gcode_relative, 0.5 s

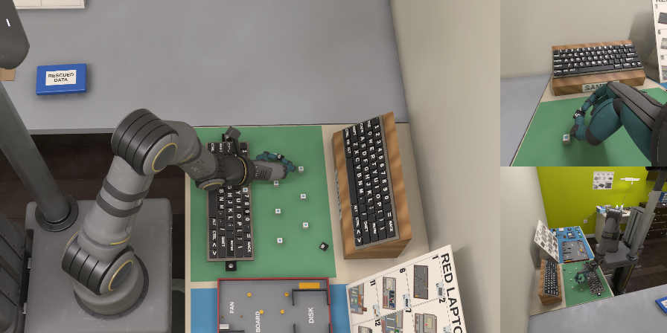R 423 291 55, 35 66 -67, 89 -46 0, 5, tips 15 26 90, 15 50 91, 6 37 57. Base. Camera 274 -389 1443, 5 43 -90, 100 -4 4

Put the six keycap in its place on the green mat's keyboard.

G91 G1 X-13.2 Y-10.5 Z-1.6 A-1.4 B0.9 C-14.2 S2.3
